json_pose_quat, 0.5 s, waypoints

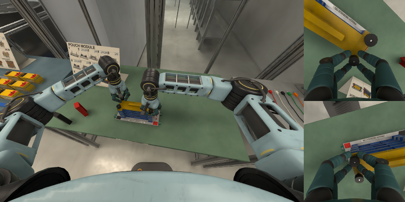R 402 7 144, 0 0 -100, 37 93 0, 12, tips 19 -14 131, 19 14 131, -19 14 131, -19 -14 131. L 491 179 142, 1 0 -100, -41 91 0, 13, tips 19 15 131, 19 -15 131, -19 -14 131, -19 14 131. Base. Head 0 54. Camera 127 1 623, 58 0 -82, 0 -100 0
{"right": {"position": [0.402, 0.007, 0.144], "rotation": [0.002, 0.187, 0.982, 0.001], "gripper": 0.012, "thumb": [0.019, -0.014, 0.131], "index": [0.019, 0.014, 0.131], "middle": [-0.019, 0.014, 0.131], "ring": [-0.019, -0.014, 0.131]}, "left": {"position": [0.491, 0.179, 0.142], "rotation": [0.003, -0.211, 0.977, -0.001], "gripper": 0.013, "thumb": [0.019, 0.015, 0.131], "index": [0.019, -0.015, 0.131], "middle": [-0.019, -0.014, 0.131], "ring": [-0.019, 0.014, 0.131]}, "base": [0.000, 0.000, 0.000], "head": [0.002, 0.950]}

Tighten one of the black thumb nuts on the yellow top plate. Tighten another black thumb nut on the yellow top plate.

{"right": {"position": [0.402, 0.006, 0.142], "gripper": 0.000, "thumb": [0.019, -0.004, 0.131], "index": [0.019, 0.004, 0.131], "middle": [-0.019, 0.004, 0.131], "ring": [-0.019, -0.004, 0.131]}, "left": {"position": [0.490, 0.179, 0.142], "gripper": 0.000, "thumb": [0.019, 0.007, 0.131], "index": [0.019, -0.005, 0.131], "middle": [-0.019, -0.007, 0.131], "ring": [-0.019, 0.006, 0.131]}}
